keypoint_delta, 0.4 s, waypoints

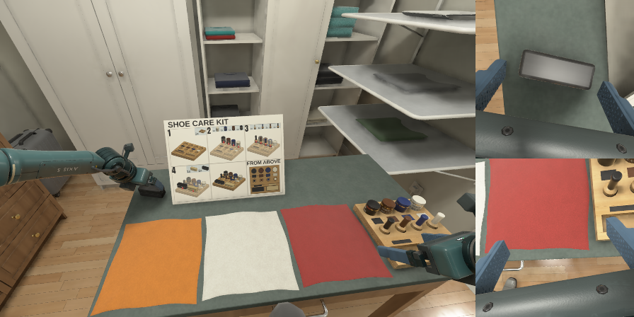R 368 423 237, -15 79 60, 97 0 25, 110. L -331 534 527, 7 89 45, 99 0 -16, 104. Base. Head 12 38. Camera 1438, 0 62 79, 100 0 0

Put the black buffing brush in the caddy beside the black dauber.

R500500500 L505528514500500501500499501 B500500500
